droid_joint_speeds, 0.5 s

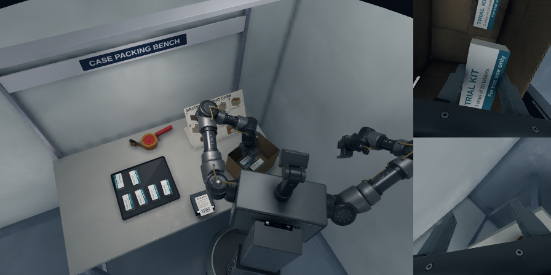R joints -44 136 28 121 -43 -5 65, 525 -371 298, 38 0 -93, -93 0 -38, 80. L joints 98 23 -109 119 -64 4 -32, 414 119 196, -11 -14 -98, -59 -79 18, 46. Torso joints 783. Base. Camera -437 225 1649, 54 10 -83, 20 -98 2

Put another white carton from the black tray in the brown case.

[0.02, 0.00, 0.00, 0.00, -0.01, 0.01, 0.00, 0.27, -0.46, -0.13, -0.20, -0.33, 0.20, -0.40, -0.27, 0.65, -0.006, 0.000, 0.000, 0.000]
